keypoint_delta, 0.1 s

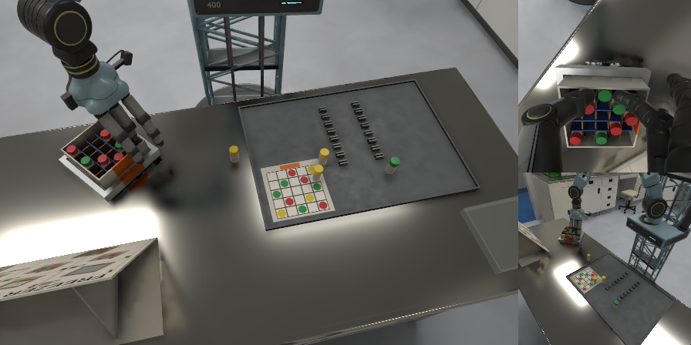R -324 635 495, 3 100 -2, 79 -4 -61, 26, tips 0 -26 175, 30 95 176, 0 23 177, -30 95 177. Camera 1583, 0 86 51, 100 0 0

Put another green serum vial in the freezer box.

R500483500494500505506499497t500495501i500516492m500503501r500517491
